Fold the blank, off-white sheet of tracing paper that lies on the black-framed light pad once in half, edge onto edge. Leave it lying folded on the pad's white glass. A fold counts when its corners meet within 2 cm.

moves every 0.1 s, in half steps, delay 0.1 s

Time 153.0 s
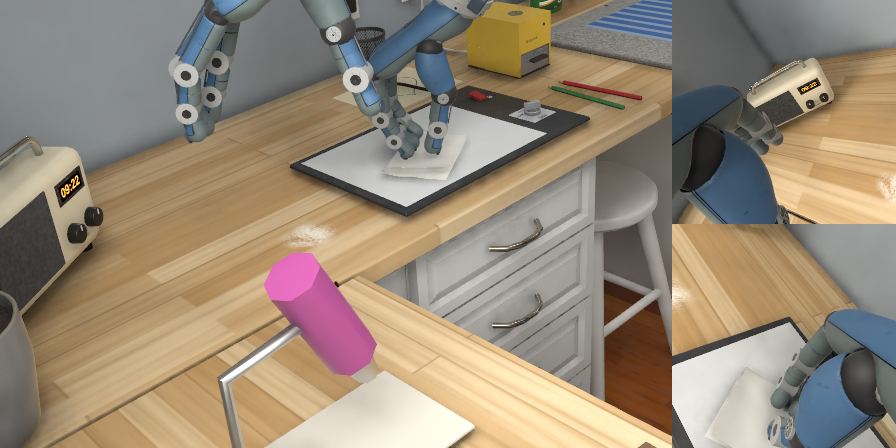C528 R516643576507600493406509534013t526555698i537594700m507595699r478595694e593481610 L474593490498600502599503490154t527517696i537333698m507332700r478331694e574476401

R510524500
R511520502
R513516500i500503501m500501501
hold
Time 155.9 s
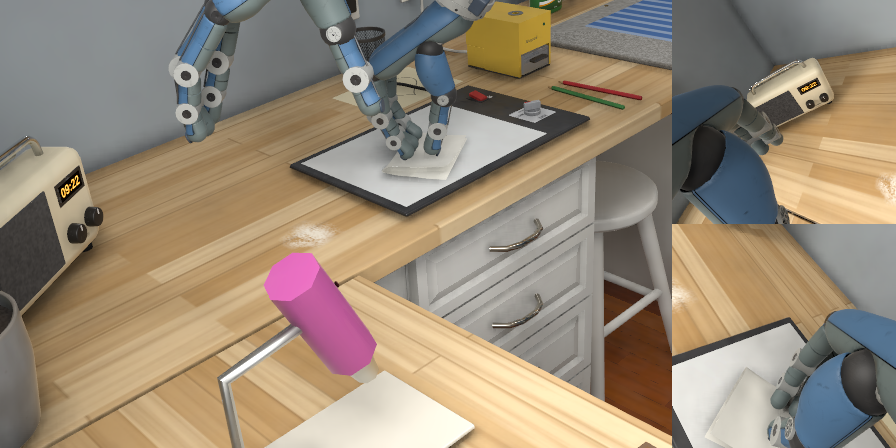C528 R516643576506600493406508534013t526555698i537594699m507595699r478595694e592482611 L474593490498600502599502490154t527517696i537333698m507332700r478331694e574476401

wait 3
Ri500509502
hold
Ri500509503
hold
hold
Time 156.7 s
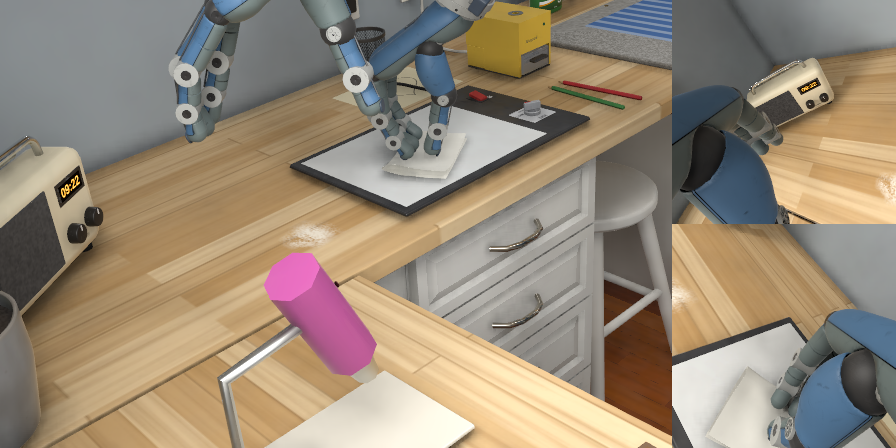C528 R516643576506600493406508534013t526555698i537594699m507594700r478595694e592483611 L474593490498600502599502490154t527517696i537333698m507332700r478331694e574476401

hold
Ri501509502
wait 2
Ri501510502
Rm500501500
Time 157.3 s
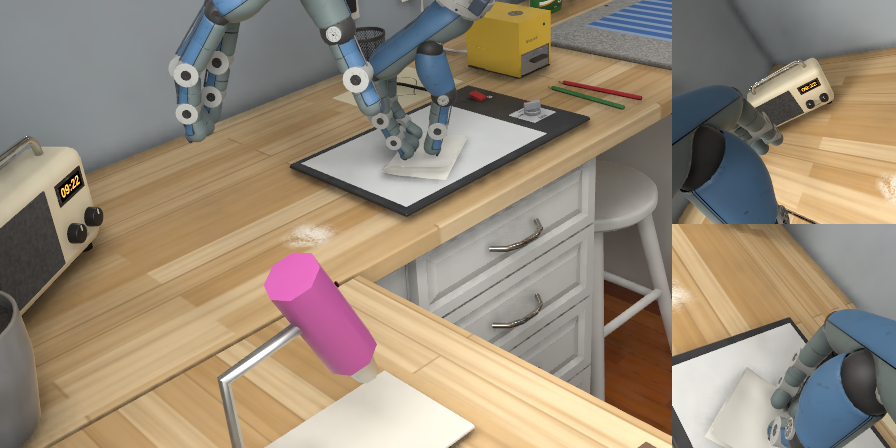C528 R516643576506600493406508534013t526555698i537594700m507594700r478595694e592483611 L474593490498600502599502490154t527517696i537333698m507332700r478331694e574476401

hold
Ri501509503
Ri500506502r500498500
Rt501504499i500501500m500499500r500495500
Rt501507498i500497499m500498499
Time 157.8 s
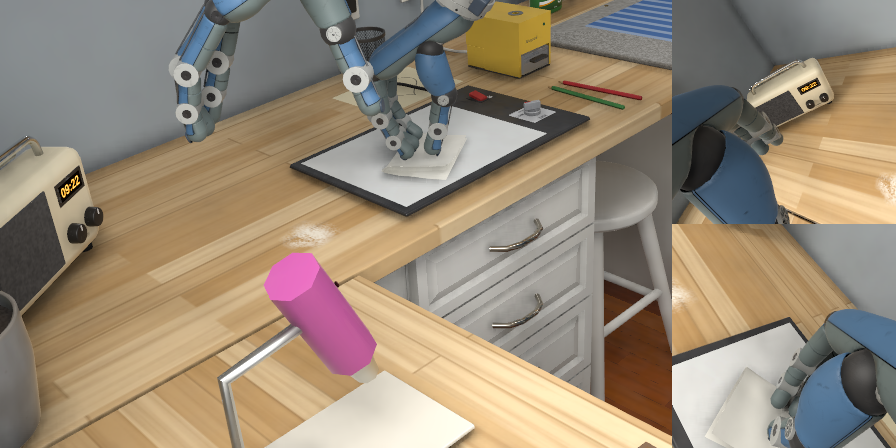C528 R516643576506600493406508534014t526555698i537594700m507594699r478595694e592483611 L474593490498600502599503490154t527517696i537333698m507332700r478331694e574476401

Rt501508498i500497499m500498499
hold
Rt501505499i500498500m500499500
Rt499493502i500503501m500502501r500505500
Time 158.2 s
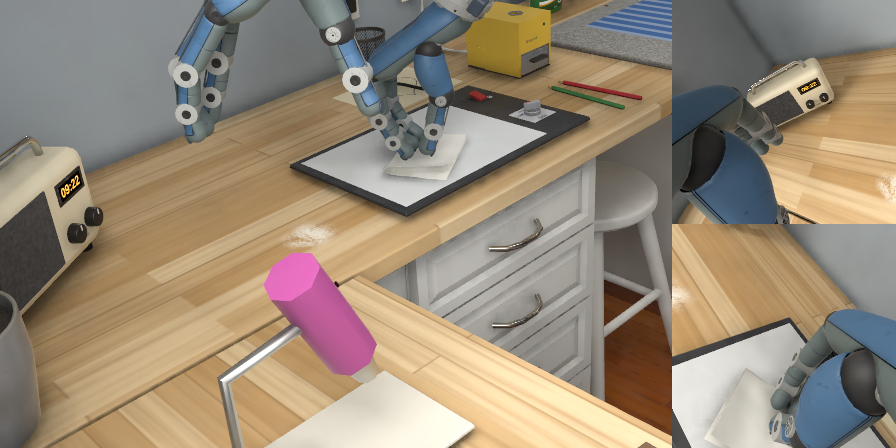C528 R516643576506600493406508534004t527562696i537592698m507592698r478590694e592483611 L474593490498600502599502490154t527517696i537333698m507332700r478331694e574476401

Ri500504501
Ri500504502
Ri500504502
Rm500502501
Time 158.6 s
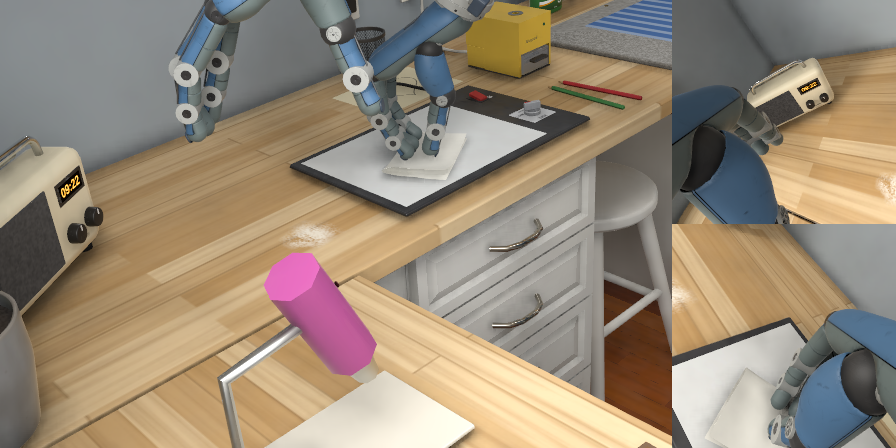C528 R516643576506600493406508534011t526556698i537593699m507593699r478595694e592483611 L474593490498600502599503490154t527517696i537333698m507332700r478331694e574476401

Rm500501501
Ri501505501
hold
Ri501505502
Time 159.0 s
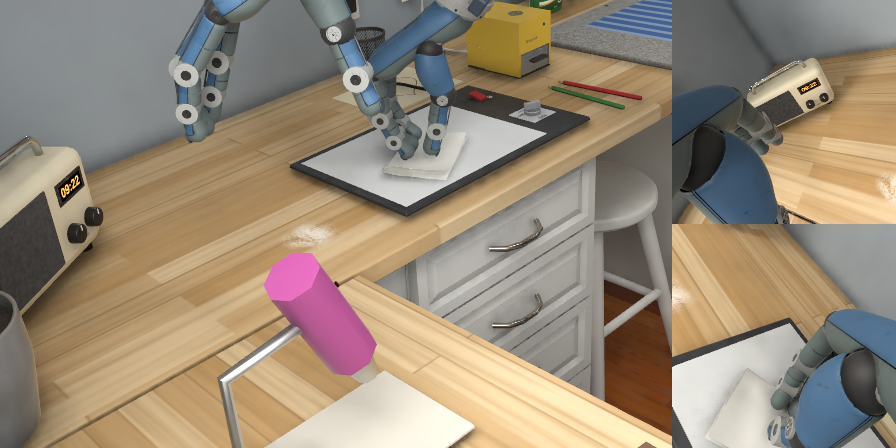C528 R516643576506600493406508534012t526555698i537593699m507594700r478595694e592483611 L474593490498600502599502490154t527517696i537333698m507332700r478331694e574476401

hold
Ri501506502
hold
Rm500501500
hold
Ri500507502
hold
hold
Ri500507502
hold
Ri500508502
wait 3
Ri501508502m499499500
hold
hold
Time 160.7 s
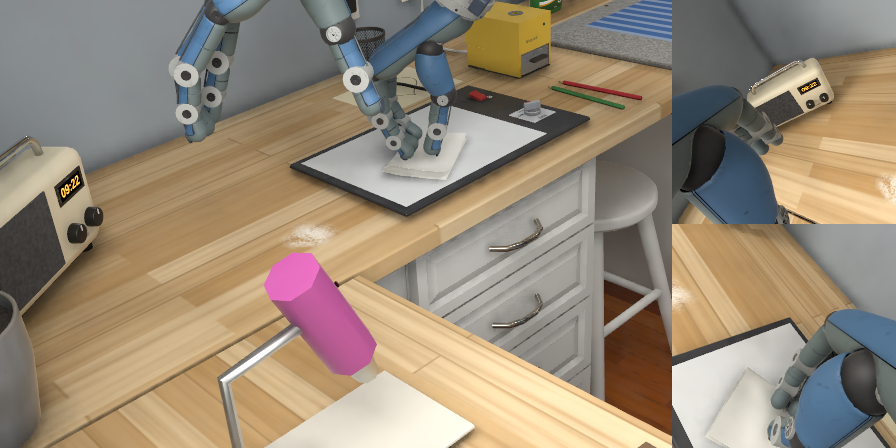C528 R516643576506600493406508534013t526555698i537594699m507595700r478595694e592483611 L474593490498600502599503490154t527517696i537333698m507332700r478331694e574476401

hold
Ri501509502
Rm501500499
hold
Ri500509503m501500500
R508512501
